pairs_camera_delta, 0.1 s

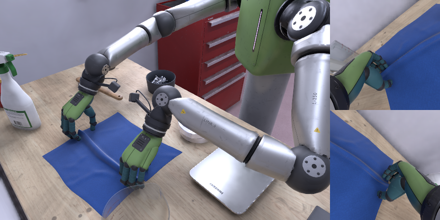R -264 74 805, 0 81 59, -67 44 -60, 42, tips 14 11 124, 21 68 125, 4 68 125, -12 67 122, -28 67 109. L -76 174 669, 0 80 60, 66 -45 60, 38, tips 15 -15 124, 21 -67 125, 4 -69 125, -12 -67 122, -28 -67 109. Camera 555, -1 -80 -60

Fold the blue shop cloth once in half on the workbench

R: position x=+0 y=+4 z=+4 rotation rx=-0.1 ry=+0.0 rz=+0.1 grip=-6 thumb thumb_x=+1 thumb_y=+1 thumb_z=+0 index index_x=+0 index_y=-4 index_z=+0 middle middle_x=+0 middle_y=-5 middle_z=+0 ring ring_x=+0 ring_y=-5 ring_z=+0 little little_x=+0 little_y=-5 little_z=+0 | L: position x=+0 y=+5 z=+2 rotation rx=-0.4 ry=+0.0 rz=-0.1 grip=-18 thumb thumb_x=+0 thumb_y=-6 thumb_z=+0 index index_x=+0 index_y=+5 index_z=+0 middle middle_x=+0 middle_y=+4 middle_z=+0 ring ring_x=+0 ring_y=+5 ring_z=+0 little little_x=+0 little_y=+5 little_z=+0
